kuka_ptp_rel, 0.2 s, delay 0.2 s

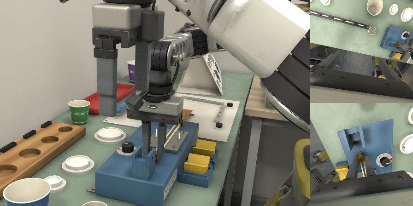R joints 78 -12 -87 81 -102 93 1, 336 146 909, 0 0 -100, 100 3 0, 20. L joints 157 86 -127 116 -72 115 -147, 302 393 1112, 0 0 -100, 0 -100 0, 110. Torso joints 408. Base. Camera 122 837 1261, 28 -90 -32, -95 -31 4

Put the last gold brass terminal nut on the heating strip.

R: PTP_REL {A1 -0.20, A2 -0.02, A3 0.00, A4 -0.16, A5 -0.18, A6 0.03, A7 2.52}
R: GRIP(0.3)
L: PTP_REL {A1 -0.04, A2 -0.03, A3 -0.04, A4 -0.06, A5 -0.03, A6 -0.05, A7 -0.05}
